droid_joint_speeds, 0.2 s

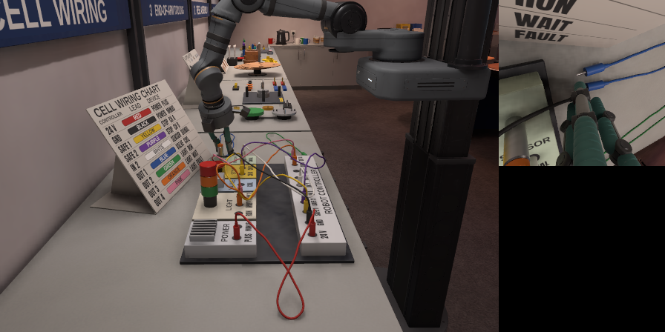R joints 6 -17 68 91 -42 43 -11, 565 -43 31, -14 -34 -93, 63 -75 19, 23. Torso joints 859. Base. Camera 458 1173 475, 3 -93 -37, -100 -2 -2

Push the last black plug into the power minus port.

[0.00, 0.00, 0.00, 0.00, 0.00, 0.00, 0.00, 0.89, 0.000, 0.000, 0.000, 0.00]
